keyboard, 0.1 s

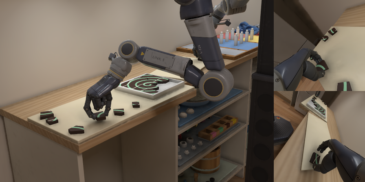R 335 487 1909, -2 100 0, -83 -1 -56, 48, tips 15 16 125, 23 78 126, 6 78 125, -10 40 66, -21 39 59. L -145 488 1148, -2 100 -1, 91 3 41, 30, tips 15 -24 125, 24 -69 125, 7 -68 126, -10 -42 56, -22 -41 51. Base. Camera 532, -1 34 94, 100 4 0

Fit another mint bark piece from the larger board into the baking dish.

L> d4 r8 w6 e3 x15
